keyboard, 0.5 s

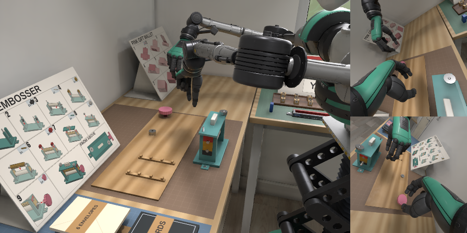R 28 381 1203, 0 100 -1, -58 -1 -81, 28, tips 15 25 124, 23 69 126, 6 68 126, -10 40 66, -21 39 60. L 64 401 1002, 1 100 0, 13 0 -99, 36, tips 15 -21 124, 24 -72 125, 6 -73 125, -10 -41 64, -21 -39 58. Base. Camera 1295, 0 42 91, 100 -1 0

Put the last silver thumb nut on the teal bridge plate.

R> x1 L> a100 f52 w23 q32 ring 0 0 1 little 0 0 1
